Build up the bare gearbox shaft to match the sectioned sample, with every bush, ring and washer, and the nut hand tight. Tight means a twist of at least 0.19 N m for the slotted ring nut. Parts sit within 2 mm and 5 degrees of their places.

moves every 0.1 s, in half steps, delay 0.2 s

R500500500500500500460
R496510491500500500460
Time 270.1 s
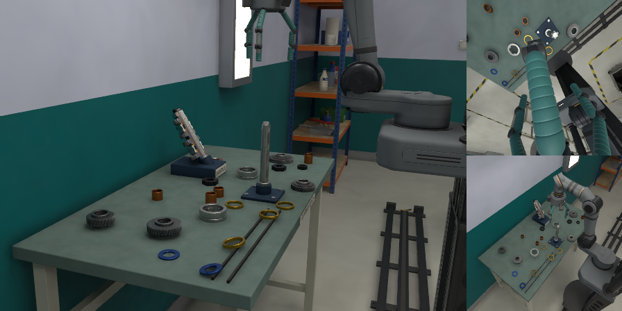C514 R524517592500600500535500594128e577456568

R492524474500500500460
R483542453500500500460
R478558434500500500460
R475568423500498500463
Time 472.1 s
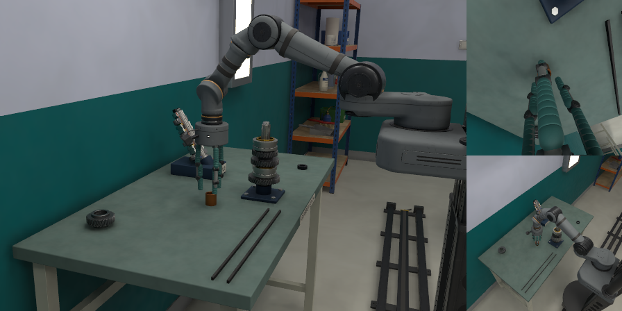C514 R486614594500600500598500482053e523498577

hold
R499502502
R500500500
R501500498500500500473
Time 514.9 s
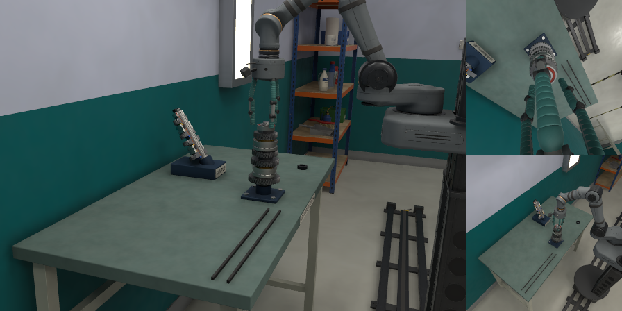C514 R528565615500600501598500478068e578462603

R515476530500492500500
R522492543498486499500
R529510554498482499500
R533524563500478500500
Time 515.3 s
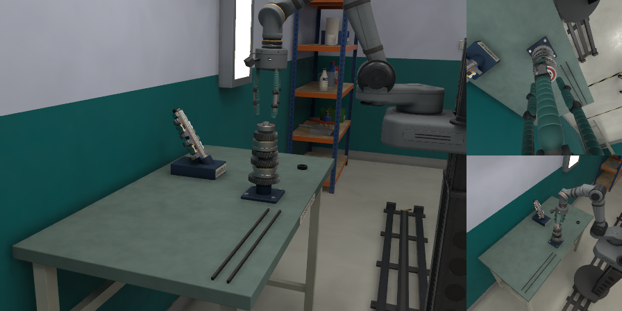C514 R531558620499600501599501483058e583460605

R536534565501472498500
R536540565501468498500
R533544563500466500500
R533544563500464500500
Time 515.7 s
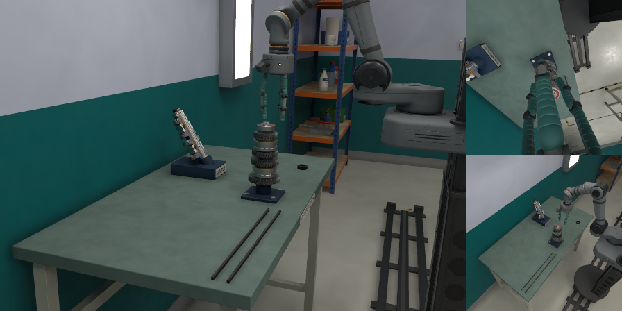C514 R538564633500600500600500502058e585459612

R534546561500464500500
R534546561500464500500
R535544564502464501500
R535544564502464501500
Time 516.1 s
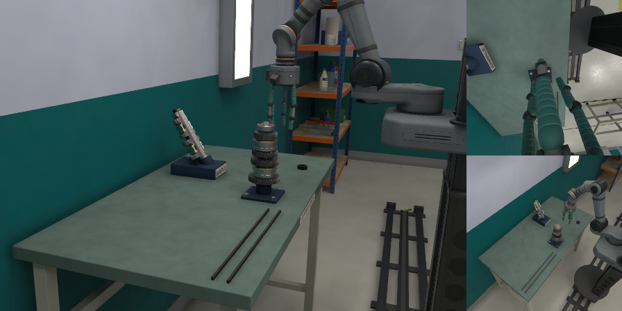C514 R545574647500600500596501529058e583461623

R536546562500464500500
R534546561500464500500
R533548563502464501500
R536548562502464501500
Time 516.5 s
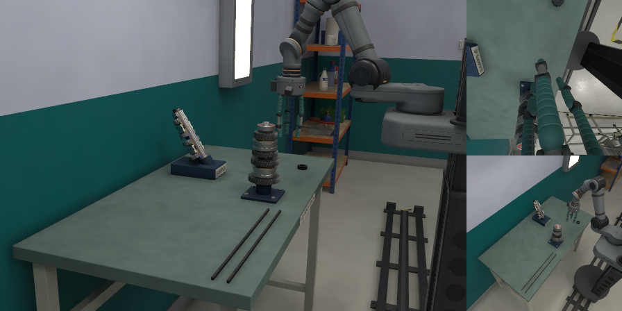C514 R553585661499600499584501555058e581464636

R536546562501464498500
R533546563501464498500
R533546563502464501500
R533544563502464501500
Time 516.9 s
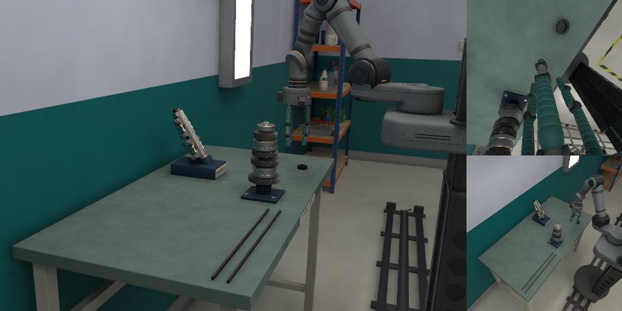C514 R561595675500600499565501576058e580469652

R532542560502464501500
R530542556500466500500
R527538550502472501500
R523532544502476501500
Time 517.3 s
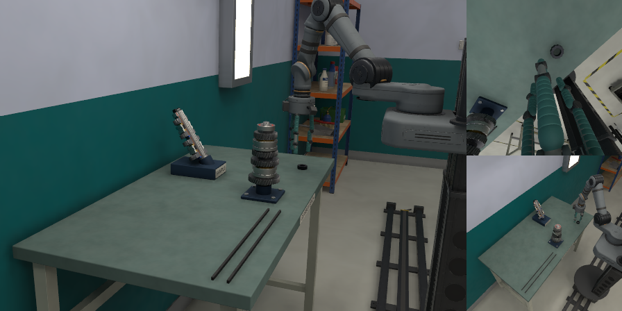C514 R568605688500600499542501591058e581476667

R519524534502480501500
R516520528500484500500
R511514518500490500500
R505508512502494501500
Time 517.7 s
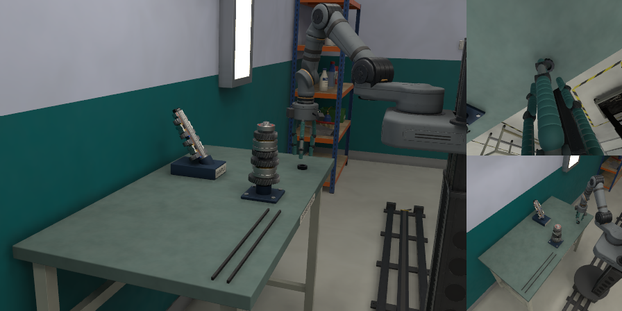C514 R573612697499600499526501597058e584483678

hold
hold
hold
hold
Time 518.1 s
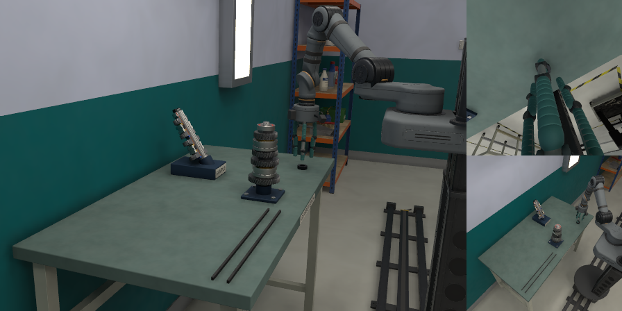C514 R574614699499600500522500598058e585485681

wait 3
R499500497
hold
R500500500
hold
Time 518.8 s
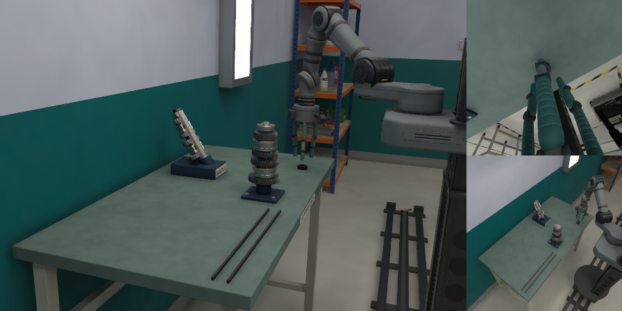C514 R574614699499600500522500598058e585484681

R500502500
R500518500
R500532500
R499540502
R499538502
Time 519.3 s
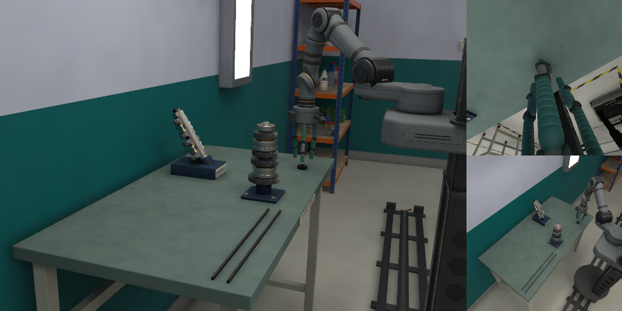C514 R574616699499600500522500598058e584486682

R500528500500500500500
R500518500
R500508500
R500502500
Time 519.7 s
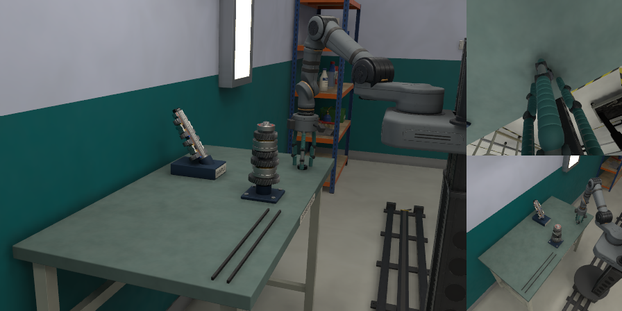C514 R574623699499600499522501598058e582492685

hold
R500500500500500500473
hold
hold
hold
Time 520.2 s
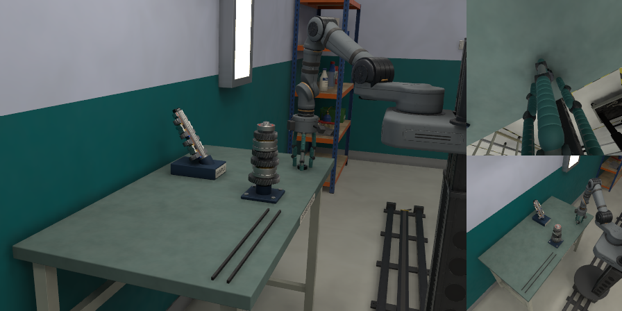C514 R573624699499600500522501598057e582493686

hold
hold
hold
hold
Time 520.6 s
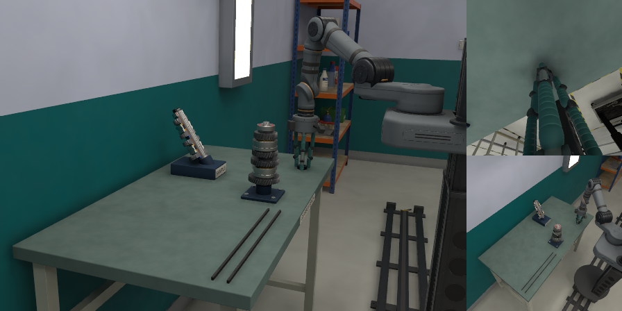C514 R573624699499600500522501598039e582493686

R500500500500500500490
hold
hold
hold
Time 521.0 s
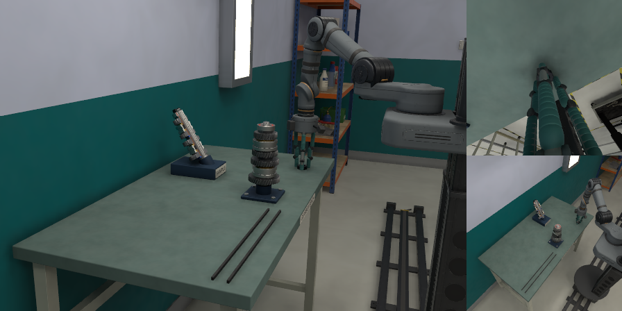C514 R573624699499600500522501598038e582493686

hold
R501484498
R499464495
R489450480500498500500
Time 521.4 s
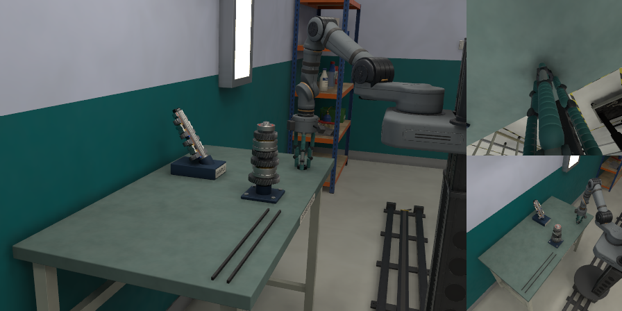C514 R574624699499600500522501598038e582493686

R478440462500494500500
R469436445498488499500
R465436436498484499500
R465438433498478499500
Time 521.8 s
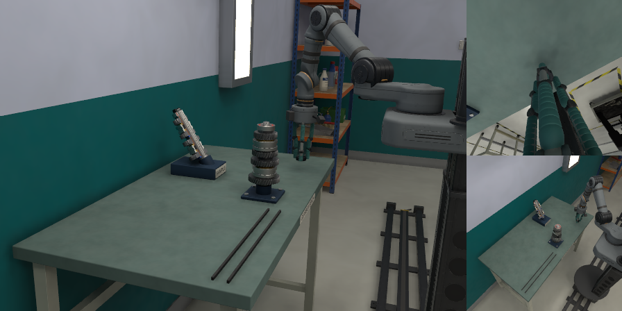C514 R570612693499600500519500598038e582484678

R464440431500472500500
R462442430500468500500
R460442429498466499500e498464416
R460442429498464499500
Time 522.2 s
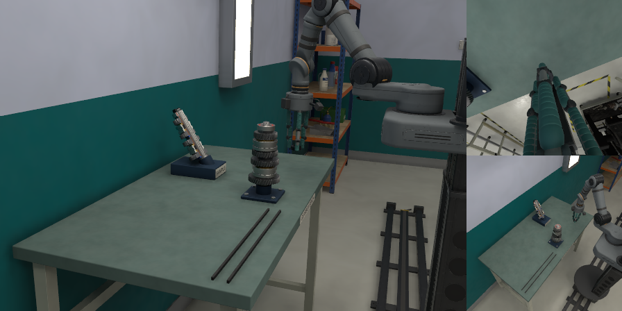C514 R562598678499600500500500600038e581472662

R461442427498464499500
R462442430498466499500
R461442431498466499500
R459442430500464500500
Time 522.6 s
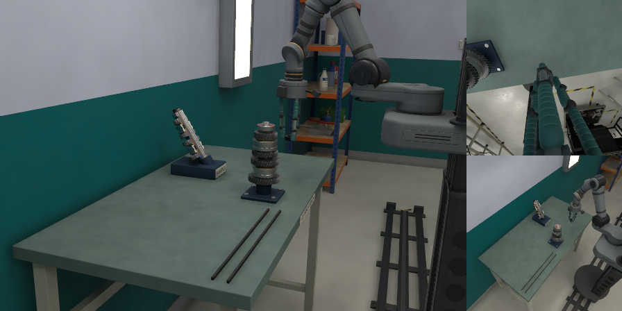C514 R554585662500600500473500596038e582464643

R459444430500464500500
R460444429498464499500
R462444430498464499500
R460444429497466501500
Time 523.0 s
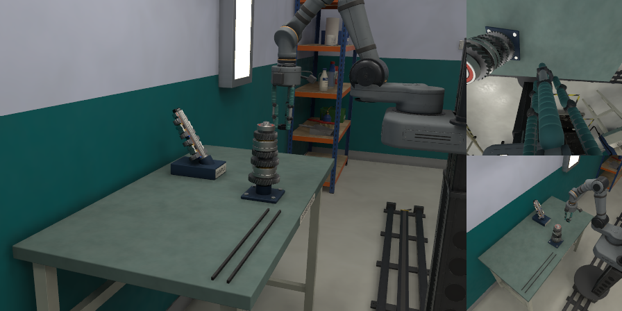C514 R546572647500600500448500586038e585460629

R461446427497466501500
R460452429500468500500
R462462434500470500500
R465478441500476500500
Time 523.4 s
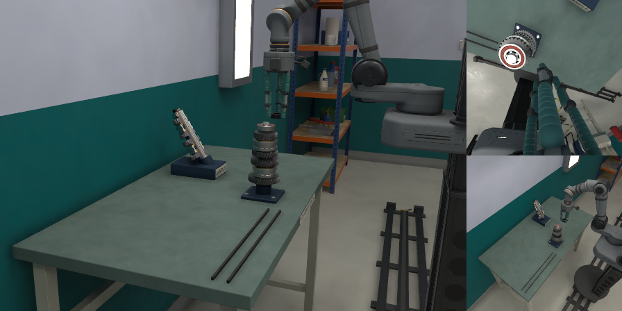C514 R537560631500600500428500569038e588458620

R470492448497482501500
R477508456497486501500
R482520467499492502500
R490522481
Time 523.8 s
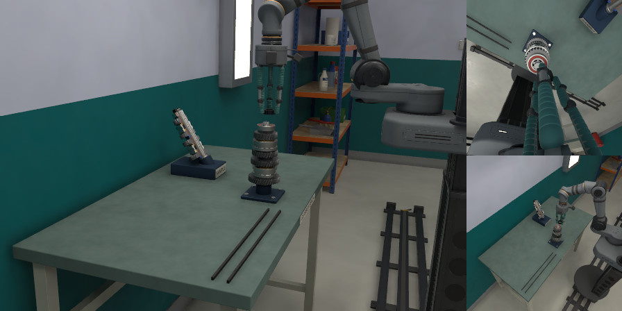C514 R530556618501600499417501556038e584459615

R497516494
R500508500500500500500
hold
R500500500
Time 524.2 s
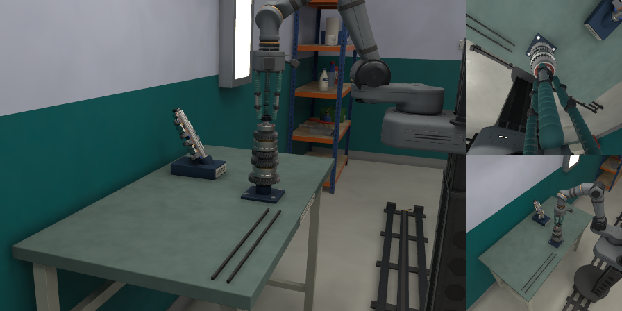C514 R528560615500600499416500554038e581460613

hold
hold
R500504500
R500510500
R500510500
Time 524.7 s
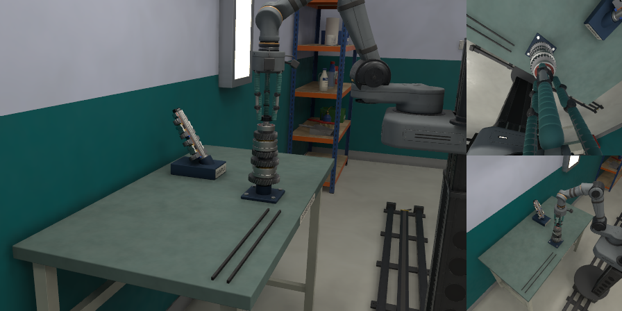C514 R528561615500600499416500554038e581460613

R500506500
hold
R499502497
hold
hold
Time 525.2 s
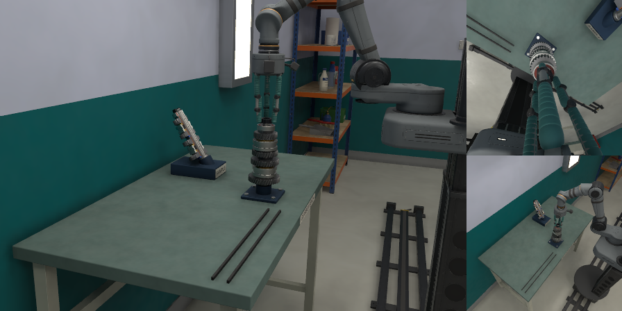C514 R528562615500600500416501554038e580460613

R499502497500542500500
R499502497500586500500
R499502497500602500500
R499502497500602500500
R499502497500602500500
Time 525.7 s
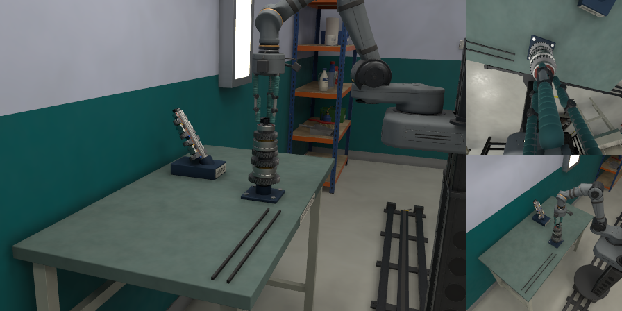C514 R528562615500600499444501583038e580460611

R499502497500602500500
R498502499500602500500
R498502499500602500500
R498500499500604500500
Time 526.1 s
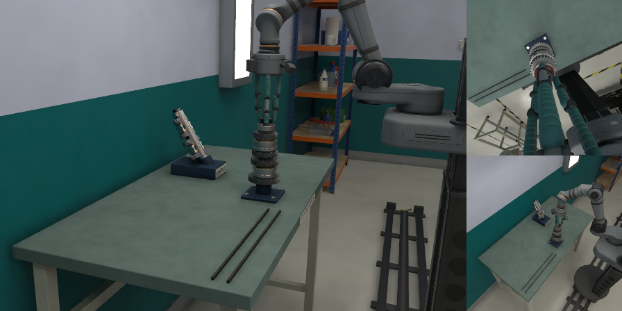C514 R528562615500600499517501598038e580460609

R499500497500602500500
R498502499500602500500
R498502499500602500500
R498502499500602500500
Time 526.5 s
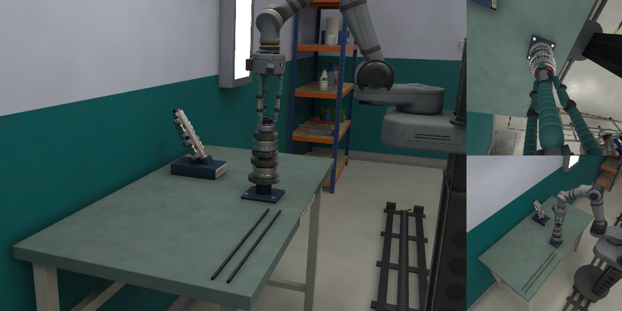C514 R528562615499600500581501558038e580461606

R498502499500602500500
R498502499500602500500
R498502499500602500500
R498502499500602500500
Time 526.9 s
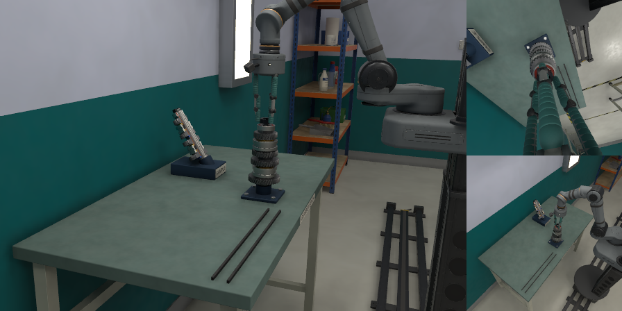C514 R528562615499600500599501485038e580461603

R498502499500602500500
R500502500500602500500
R500502500500602500500
R500502500500602500500
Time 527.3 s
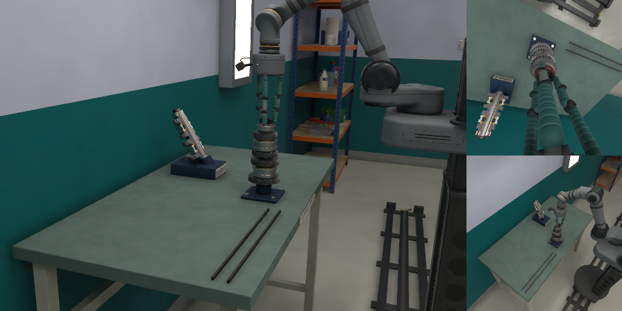C514 R528562615500600501560501420038e579462601

R500502500500594500500
R500502500500558500500
R500502500500520500500
hold
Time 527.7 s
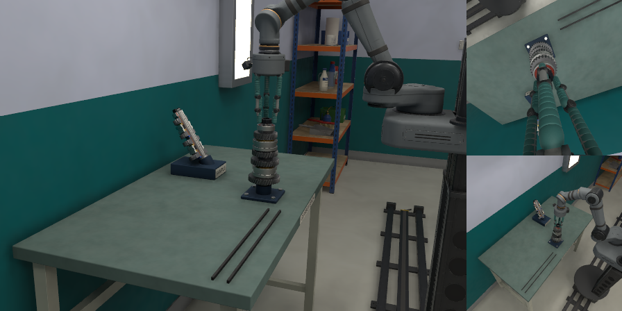C514 R528563615500600501494501400038e579463599

R500502500500500500500
hold
R500502500500500500515
R500502500500498500509
hold
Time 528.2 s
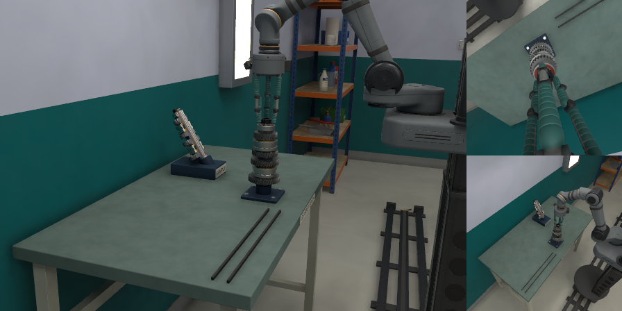C514 R528563615500600501489501401039e579463599

hold
R500500500500494500500
R498500499500456500500
R498500499500416500500
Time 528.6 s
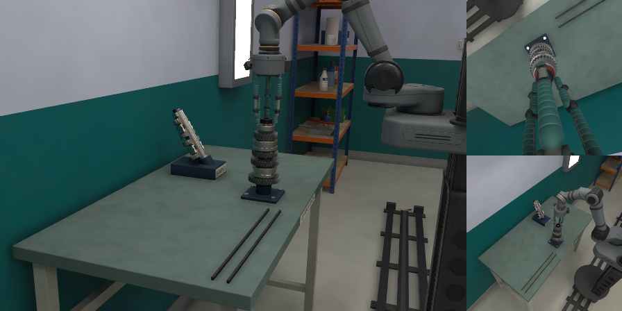C514 R529563615500600501491501400047e579463599

R500500500500400500500
R500500500500396500500
R502500501500396500500
R500498500500396500500
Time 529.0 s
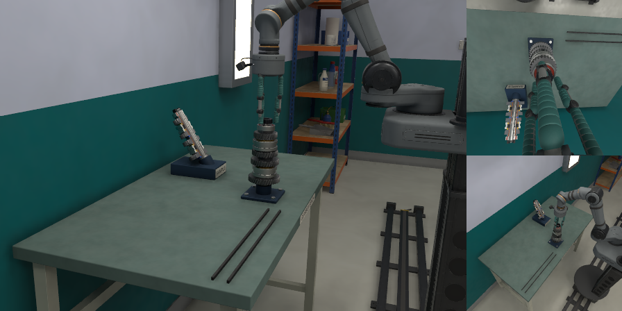C514 R528563615500600501550501413047e579462600

R500498500498396499500e500498504
R500500500498396499500
R500502500500396500500
R499500502500396500500
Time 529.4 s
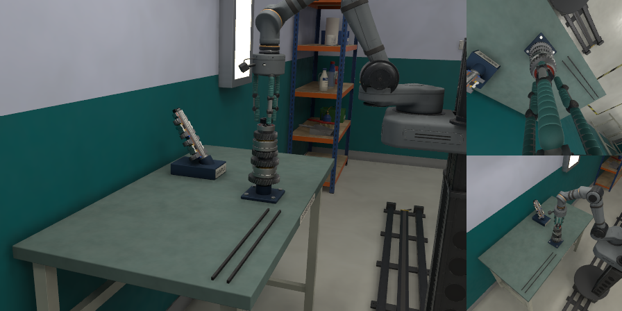C514 R528563615500600500597500475047e579462602

R499500502500396500500
R500500500500396500500
R500500500500396500500
R500500500498396499500
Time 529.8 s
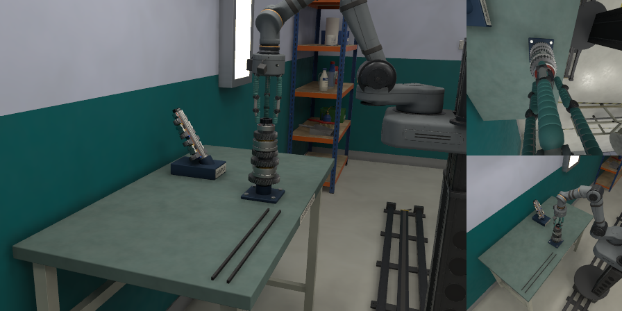C514 R528563615499600501586500551047e580461604

R500502500498396499500
R500500500500396500500
R501500498500396500500
R501500498498396499500
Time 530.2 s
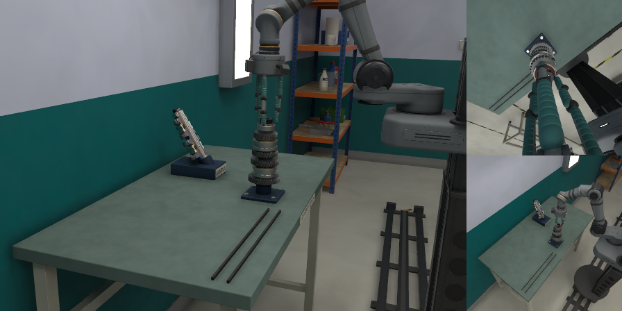C514 R528563615499600500523500597047e580460607

R500500500498398499500
R499500502500396500500
R500500500500396500500
R500500500498396499500
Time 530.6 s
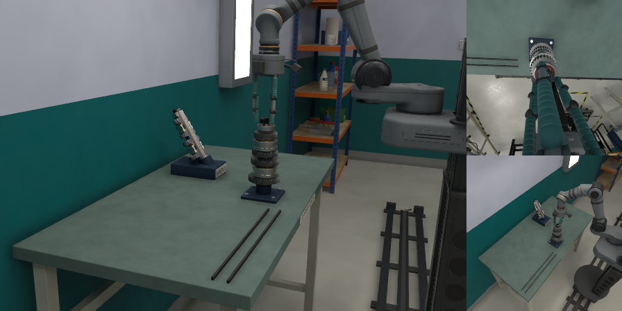C514 R528563615500600500447500585047e580460610

R500500500498396499500
R500500500500396500500
R500500500500396500500
R500500500500404500500
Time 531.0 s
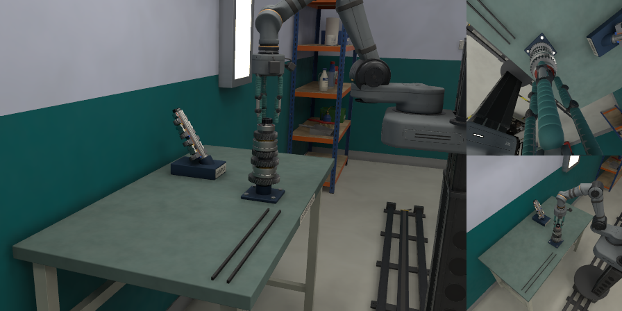C514 R528563615501600500402501521047e580460614

R500500500500440500500
hold
R500500500
hold
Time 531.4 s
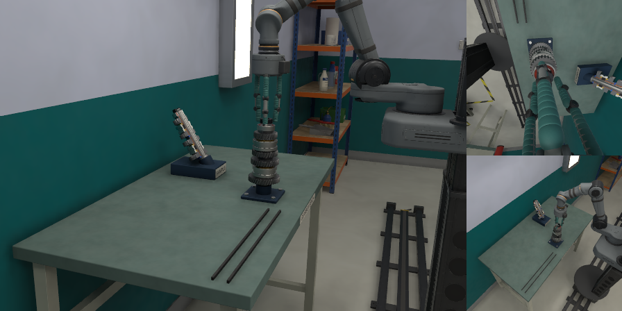C514 R528563615501600500406501465047e580461616

R502500501500500500481
hold
R500500500
hold
hold
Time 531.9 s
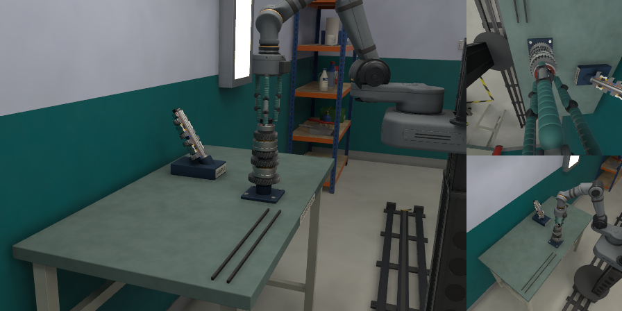C514 R529563615500600500406500465042e580461616

hold
hold
hold
R498500499500526500500
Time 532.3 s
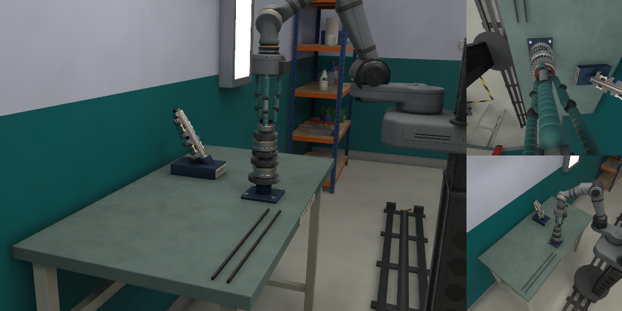C514 R528563615501600500406501465039e580461616

R498500499500570500500
R498500499500600500500
R498500499500608500500
R498500499500610500500e501498482
